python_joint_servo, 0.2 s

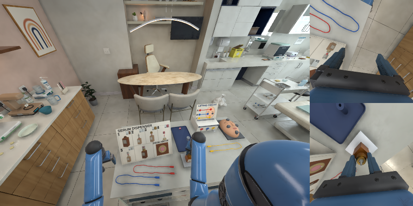R joints 31 -3 114 0 -110 -163, 362 -386 117, 0 0 -100, -74 -67 0, 36. L joints -3 8 106 0 -114 3, 471 197 144, 0 0 -100, 0 100 0, 94. Torso joints 843. Base. Camera 112 -26 900, 74 -24 -63, -31 -95 0
right.servo_j([0.542, -0.052, 1.982, -0.001, -1.927, -2.844])
right.gripper.move(0.036)
left.servo_j([-0.047, 0.135, 1.852, 0.000, -1.988, 0.047])
left.gripper.move(0.094)
torso.move(0.843)
base.move(0.000, 0.000, 0.000)

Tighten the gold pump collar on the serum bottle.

right.servo_j([0.541, -0.052, 1.980, -0.001, -1.926, -2.843])
right.gripper.move(0.031)
